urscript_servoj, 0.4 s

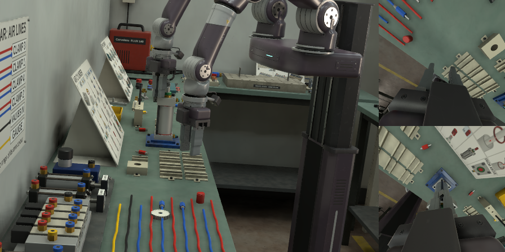R joints -13 40 33 79 0 27 -30, 474 -92 184, 0 0 -100, 69 -72 1, 12. L joints 20 56 29 70 0 25 -1, 473 339 111, 0 0 -100, 34 -94 0, 39. Torso joints 925. Base. Camera 930 1868 543, -27 -93 -22, -96 26 9
servoj([-0.2293, 0.7007, 0.5806, 1.3750, -0.0069, 0.4789, -0.5250]) # right
rq_move(223) # right
servoj([0.3504, 0.9723, 0.5103, 1.2288, 0.0079, 0.4289, -0.0102]) # left
rq_move(150) # left
set_torso([0.925])
set_base([0.000, 0.000, 0.0000])

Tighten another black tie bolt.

servoj([-0.2068, 0.7052, 0.5783, 1.3671, -0.0033, 0.4903, 0.3555]) # right
rq_move(255) # right
servoj([0.3495, 0.9723, 0.5103, 1.2289, 0.0071, 0.4289, -0.0086]) # left
set_base([0.000, 0.000, -0.0001])
